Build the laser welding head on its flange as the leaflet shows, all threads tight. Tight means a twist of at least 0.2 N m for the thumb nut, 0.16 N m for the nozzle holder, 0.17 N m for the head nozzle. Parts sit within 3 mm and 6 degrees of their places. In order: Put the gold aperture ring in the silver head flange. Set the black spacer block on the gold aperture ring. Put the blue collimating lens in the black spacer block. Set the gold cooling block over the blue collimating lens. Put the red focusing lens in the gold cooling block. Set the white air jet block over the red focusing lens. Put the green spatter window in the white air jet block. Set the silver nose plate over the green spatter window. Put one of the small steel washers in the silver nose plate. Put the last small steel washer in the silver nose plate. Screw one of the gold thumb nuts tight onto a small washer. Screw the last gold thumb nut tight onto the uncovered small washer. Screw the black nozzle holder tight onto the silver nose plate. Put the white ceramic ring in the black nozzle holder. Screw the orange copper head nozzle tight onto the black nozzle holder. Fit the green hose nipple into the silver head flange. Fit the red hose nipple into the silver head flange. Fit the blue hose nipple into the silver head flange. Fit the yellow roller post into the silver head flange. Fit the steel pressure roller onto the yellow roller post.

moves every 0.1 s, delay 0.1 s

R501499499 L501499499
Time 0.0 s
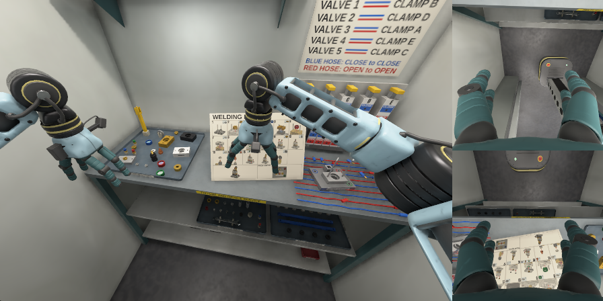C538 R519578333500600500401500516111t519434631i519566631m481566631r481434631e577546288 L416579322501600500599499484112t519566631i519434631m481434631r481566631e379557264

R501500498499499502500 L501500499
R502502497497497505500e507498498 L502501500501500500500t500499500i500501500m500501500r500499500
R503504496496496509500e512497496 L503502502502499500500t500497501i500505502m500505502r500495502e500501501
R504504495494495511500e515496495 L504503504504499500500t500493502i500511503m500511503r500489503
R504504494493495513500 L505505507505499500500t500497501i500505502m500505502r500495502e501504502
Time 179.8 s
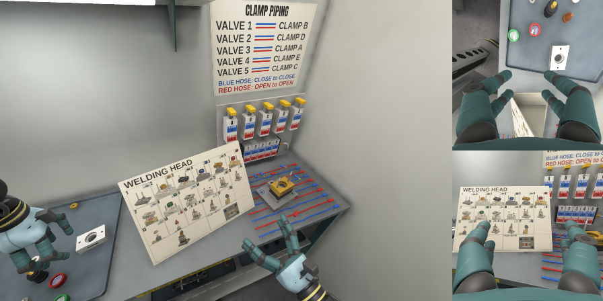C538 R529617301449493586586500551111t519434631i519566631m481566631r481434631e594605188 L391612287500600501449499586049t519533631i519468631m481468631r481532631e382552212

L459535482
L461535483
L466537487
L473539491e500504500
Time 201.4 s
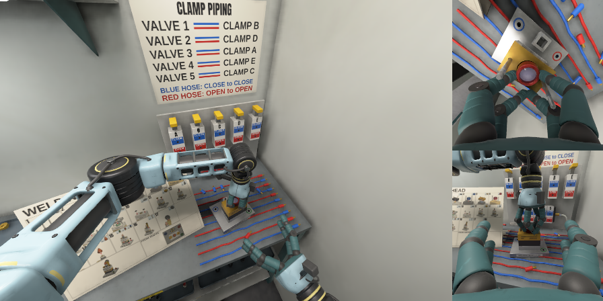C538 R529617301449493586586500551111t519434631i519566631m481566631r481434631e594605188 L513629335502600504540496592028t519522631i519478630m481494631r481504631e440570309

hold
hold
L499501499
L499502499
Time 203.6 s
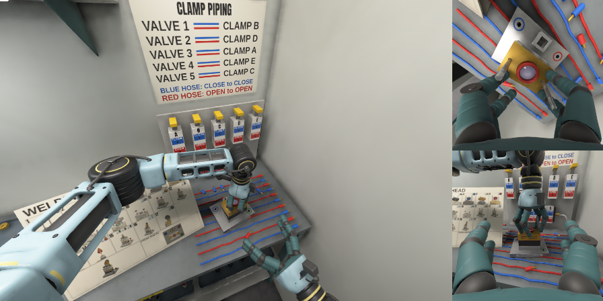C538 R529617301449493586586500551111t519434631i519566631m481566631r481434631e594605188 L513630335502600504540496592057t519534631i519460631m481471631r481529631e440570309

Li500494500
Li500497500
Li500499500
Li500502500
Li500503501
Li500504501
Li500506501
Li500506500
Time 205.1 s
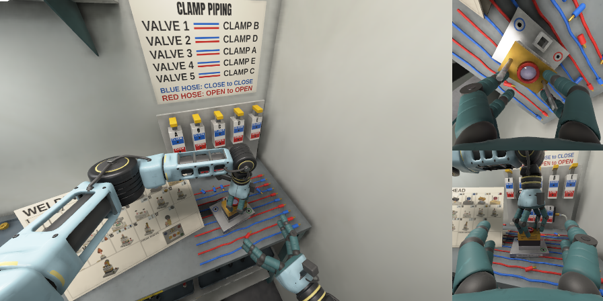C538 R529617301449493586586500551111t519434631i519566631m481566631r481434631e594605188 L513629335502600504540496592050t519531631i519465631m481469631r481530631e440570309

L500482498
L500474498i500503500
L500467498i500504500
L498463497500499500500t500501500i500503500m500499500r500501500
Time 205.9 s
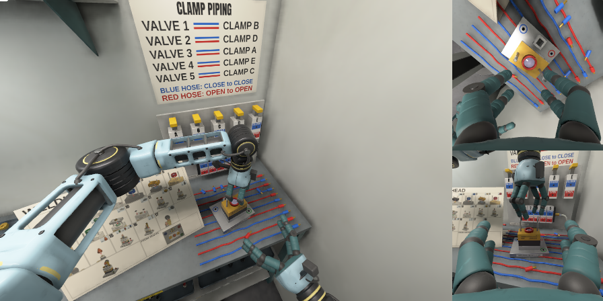C538 R529617301449493586586500551111t519434631i519566631m481566631r481434631e594605188 L510610332501600504532496595051t519534631i519467631m481467631r481533631e436562309

L470473478498481500500
L469474476498479500500t500505500i500495500m500495500r500505500
L468476476498479500500
L468477476498479501500t500504500i500495500m500495500r500505500
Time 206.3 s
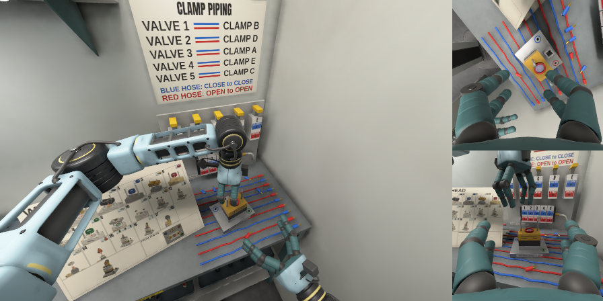C538 R529617301449493586586500551111t519434631i519566631m481566631r481434631e594605188 L502603326501600503514496599059t519538631i519463631m481463631r481537631e427560308

L469478477498480501500t500503500
L471479478498481501500t500503500i500496500m500496500r500504500
L474481480498483501500e477485492
Re500500500 L479484482498485501500t500502500i500497500m500498500r500503500
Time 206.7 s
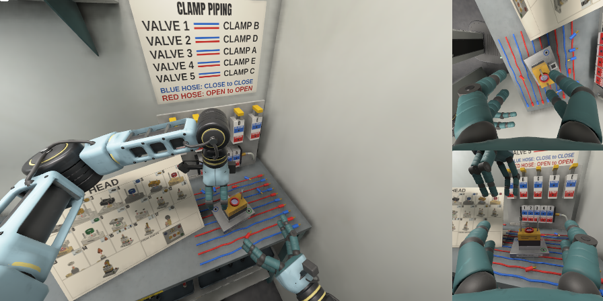C538 R529617301449493586586500551111t519434631i519566631m481566631r481434631e594605188 L493596319500600502493498600066t519541631i519459631m481459631r481541631e419557305

L484487486499489501500r500502500e485484493
Re500504500 L488491490499492501500i500499500m500499500
hold
hold
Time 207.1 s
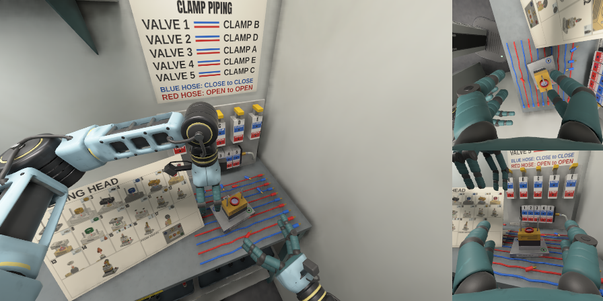C538 R529616301449493586586500551111t519434631i519566631m481566631r481434631e594605188 L489592316499600502483498598069t519542631i519457631m481458631r481543631e414552304

hold
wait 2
L500499498t500501500i500499500m500499500r500501500
Lt500506501i500494501m500494501r500506501
Lt500514501i500486501m500486501r500514501
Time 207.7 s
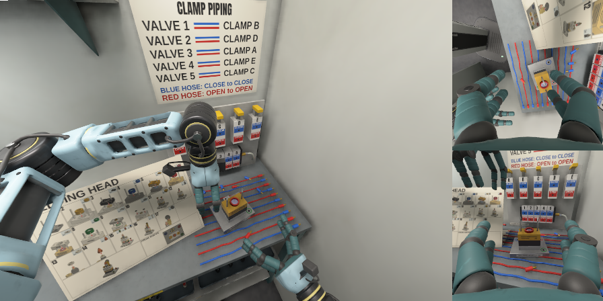C538 R529617301449493586586500551111t519434631i519566631m481566631r481434631e594605188 L488592315499600501482499598070t519543631i519457631m481457631r481543631e414552303

Lt500518500i500480500m500480500r500520500
Lt500517499i500482499m500481499r500518499
hold
Lm500494499
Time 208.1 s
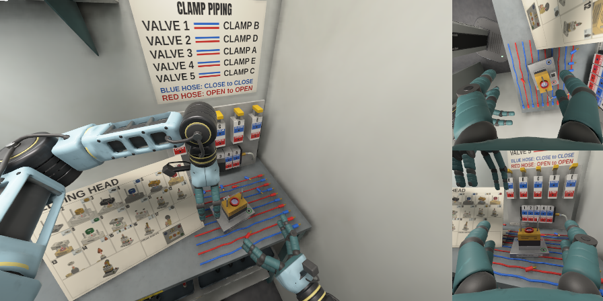C538 R529617301449493586586500551111t519434631i519566631m481566631r481434631e594605188 L488592315499600501482499598112t519564631i519436631m481436632r481564632e414552304

hold
hold
B499502500
B494509500
B487521500
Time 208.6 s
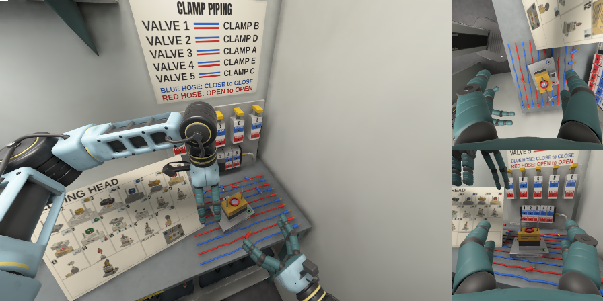C538 R529617301449493586586500551111t519434631i519566631m481566631r481434631e592605187 L488592315499600501482499598112t519566631i519434631m481434631r481566631e413552303

B480534500
B475544501
B471550501
B469553501
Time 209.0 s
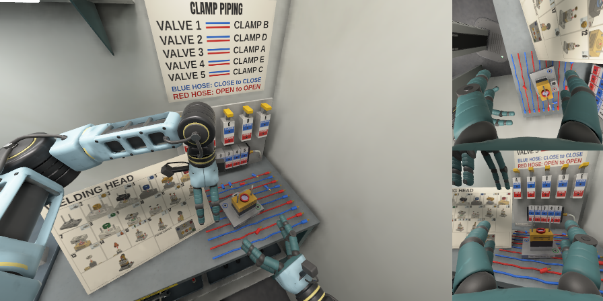C538 R528617300449493586586500551111t519434631i519566631m481566631r481434631e590605186 L488592315499600501482499598112t519566631i519434631m481434631r481566631e410552302

B470552500
B472548500
B476540500
B482530501
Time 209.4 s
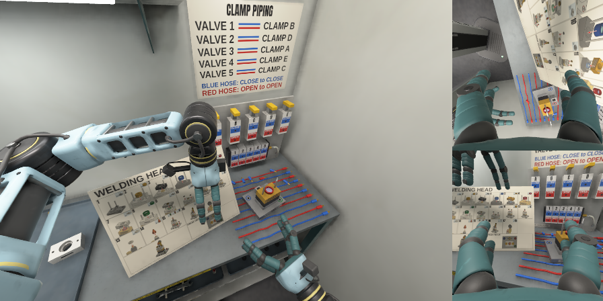C538 R529617301449493586586500551111t519434631i519566631m481566631r481434631e593605187 L489592316499600501482499598112t519566631i519434631m481434631r481566631e413552303

B490518501
hold
hold
hold
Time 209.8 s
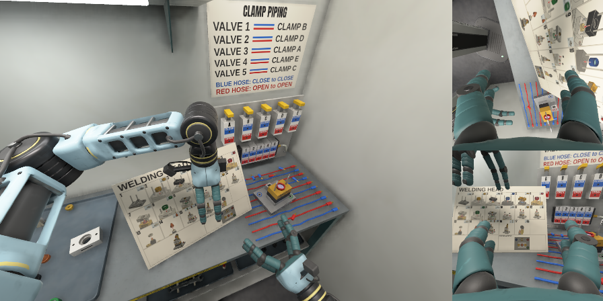C538 R530617301449493586586500551111t519434631i519566631m481566631r481434631e595605188 L489592315499600501482499598112t519566631i519434631m481434631r481566631e415552304

hold
hold
hold
hold
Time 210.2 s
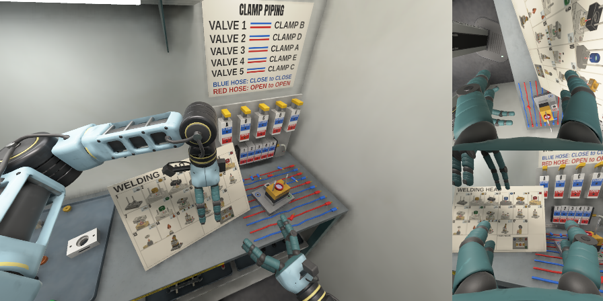C538 R529617301449493586586500551111t519434631i519566631m481566631r481434631e594605188 L488592315499600501482499598112t519566631i519434631m481434631r481566631e414552304

hold
hold
hold
hold
